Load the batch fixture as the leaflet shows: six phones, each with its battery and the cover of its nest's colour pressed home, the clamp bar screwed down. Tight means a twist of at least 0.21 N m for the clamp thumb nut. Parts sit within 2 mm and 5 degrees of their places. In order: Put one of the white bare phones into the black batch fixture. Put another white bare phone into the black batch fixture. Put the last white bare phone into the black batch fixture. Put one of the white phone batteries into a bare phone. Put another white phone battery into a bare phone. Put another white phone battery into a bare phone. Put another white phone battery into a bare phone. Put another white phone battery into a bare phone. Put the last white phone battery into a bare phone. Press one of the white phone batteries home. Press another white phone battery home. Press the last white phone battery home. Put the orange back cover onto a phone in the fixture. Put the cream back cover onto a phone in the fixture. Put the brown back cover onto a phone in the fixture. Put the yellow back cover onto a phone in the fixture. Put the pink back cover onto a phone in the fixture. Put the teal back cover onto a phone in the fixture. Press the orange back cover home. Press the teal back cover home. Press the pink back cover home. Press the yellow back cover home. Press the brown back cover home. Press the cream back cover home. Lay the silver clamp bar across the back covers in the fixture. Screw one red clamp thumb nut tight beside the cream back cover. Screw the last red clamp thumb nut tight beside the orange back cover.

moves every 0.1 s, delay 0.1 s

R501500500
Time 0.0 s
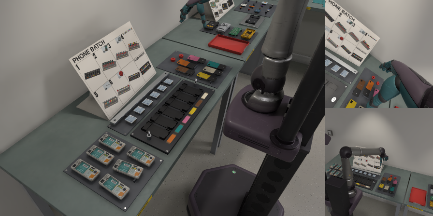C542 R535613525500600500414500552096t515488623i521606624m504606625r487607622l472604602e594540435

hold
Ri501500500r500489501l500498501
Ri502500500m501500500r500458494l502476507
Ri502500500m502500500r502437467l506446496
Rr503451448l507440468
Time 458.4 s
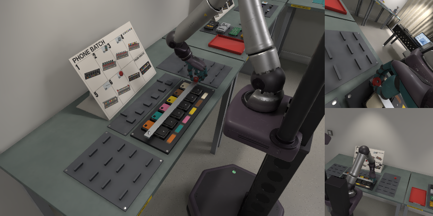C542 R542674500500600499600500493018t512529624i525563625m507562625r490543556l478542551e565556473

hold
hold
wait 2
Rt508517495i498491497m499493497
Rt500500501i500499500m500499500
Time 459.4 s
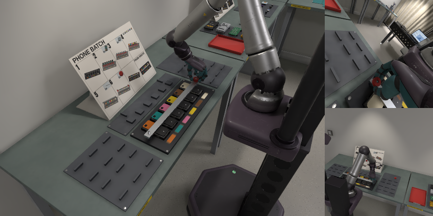C542 R542674500500600499599500488026t512525624i525567625m506565625r490543556l478542551e565556473

Rt502493500m500508500r500498506l500499504
Rt501498500r500499504l500499503
Rr500500503l501499506
Rr500500502
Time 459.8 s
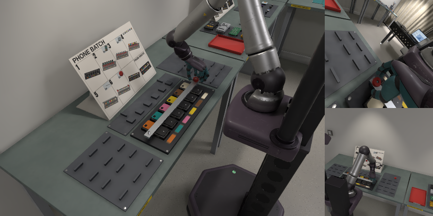C542 R542674500500600499599500487043t515517624i524576625m506576625r490540562l478540555e565556473

Rt500501500r500500502
Rr500500502l500500501
Rr500500502
Rr500500502
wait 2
R501496500500498500500
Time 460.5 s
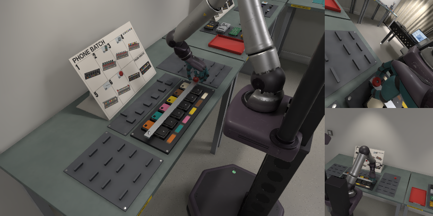C542 R542674500500600499599500487042t515518624i524576625m506576625r490540566l479539559e565556473

R501493500500495500500
R501491500500492500500
R501490500500490500500
R501491500500488500500
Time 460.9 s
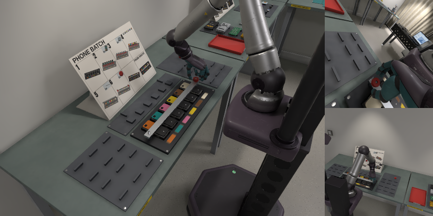C542 R542672500500600499600500493042t515518624i524576625m506576625r490540566l479539559e566555472

R501490499500486500500
R501491499500483500500
R501491500500480500500
R501491502500476500500
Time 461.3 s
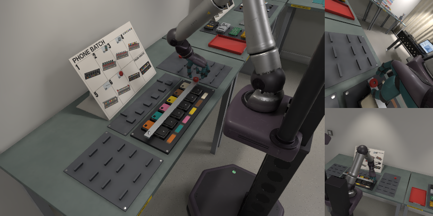C542 R542669500500600499600500510042t515518624i524576625m506576625r490540566l479539559e568553469

R501492502500472500500
R501492502500469500500
R500493502501466500500
R500493503501464500500
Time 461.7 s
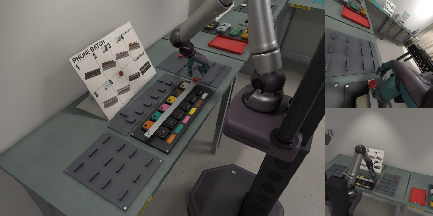C542 R542667501501600499592500540042t515518624i524576625m506576625r490540566l479539559e571550465

R500493503500463500500
R501494503500464500500
R500496503500464500500
R500497504500465501500
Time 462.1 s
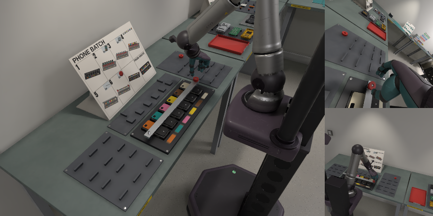C542 R542665502501600499568500574042t515518624i524576625m506576625r490540566l479539559e576546458

R500497504500466501500
R500497505500466501500
R500497505500466500500
R500498507501465500500
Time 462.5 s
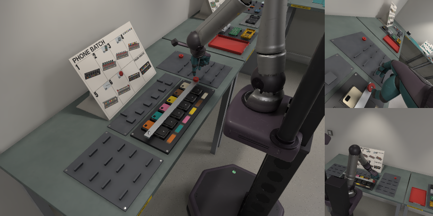C542 R542664503501600500534500594042t515518624i524576625m506576625r490540566l479539559e583543453

R500498508501465500500
R500498509500465500500
R499498509500465500500
R499498511500465501500
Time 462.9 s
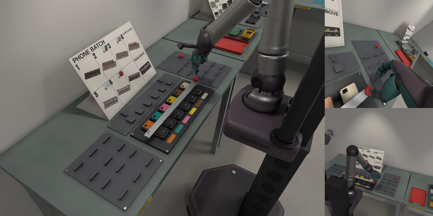C542 R541663506501600500494500600042t515518624i524576625m506576625r490540566l479539559e588541448

R498499511500466501500
R499499513500467501500
R498498514500467500500
R498498516500468500500e497503508
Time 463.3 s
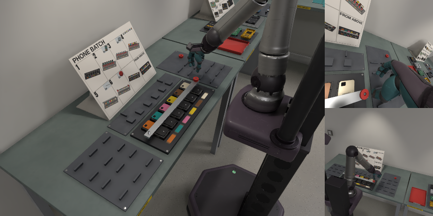C542 R540663510501600500457500590042t515518624i524576625m506576625r490540566l479539559e590541447

R497498517500469500500
R497498518500471501500
R497499521500472501500e495506523
R496499527500472501500
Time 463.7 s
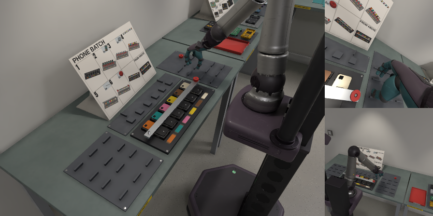C542 R539663516501600501428500570042t515518624i524576625m506576625r490540566l479539559e589542451

R494500532500472500500
R492501536500472500500
R492503539500474500500
R492504540500475500500
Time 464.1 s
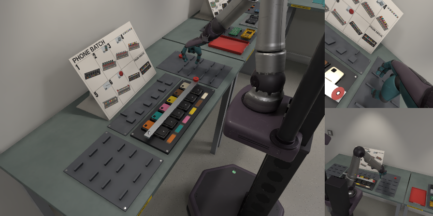C542 R537663526500600501410500543042t515518624i524576625m506576625r490540566l479539559e587545461

R491505542500477500500
R492504542500479500500
R492504541500481501500
R493505541500484501500
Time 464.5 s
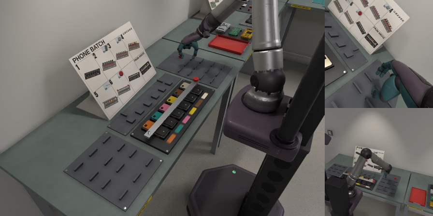C542 R534665540501600500402501519042t515518624i524576625m506576625r490540566l479539559e584552476

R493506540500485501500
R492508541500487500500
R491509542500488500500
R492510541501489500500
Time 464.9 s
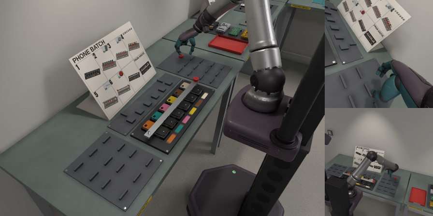C542 R531667554500600500400500501042t515518624i524576625m506576625r490540566l479539559e581562488

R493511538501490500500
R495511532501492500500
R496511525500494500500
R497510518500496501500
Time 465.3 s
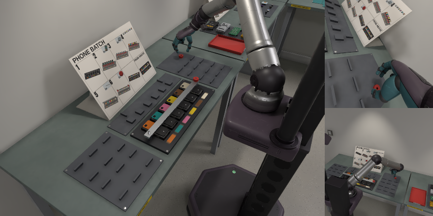C542 R529671566500600501400500490042t515518624i524576625m506576625r490540566l479539559e578573499

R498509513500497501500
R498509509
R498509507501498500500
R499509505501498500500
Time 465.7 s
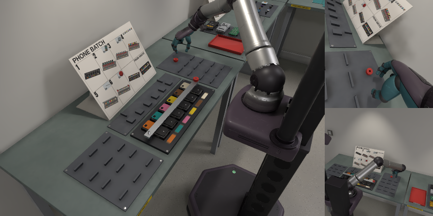C542 R528674571500600500401500487042t515518624i524576625m506576625r490540566l479539559e578580504

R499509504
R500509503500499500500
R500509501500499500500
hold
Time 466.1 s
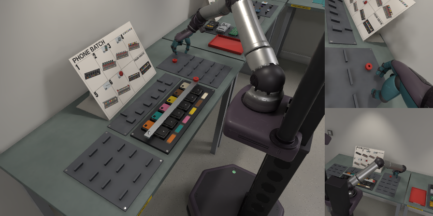C542 R527677573500600501401500485042t515518624i524576625m506576625r490540566l479539559e577584506

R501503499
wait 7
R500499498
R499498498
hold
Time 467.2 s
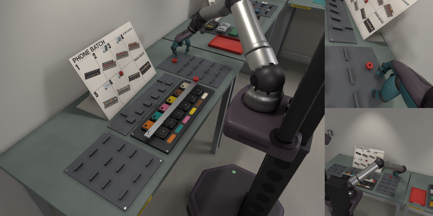C542 R527679573500600501401500485042t515518624i524576625m506576625r490540566l479539559e577585507

hold
hold
R499496496
R497493492
R492491486
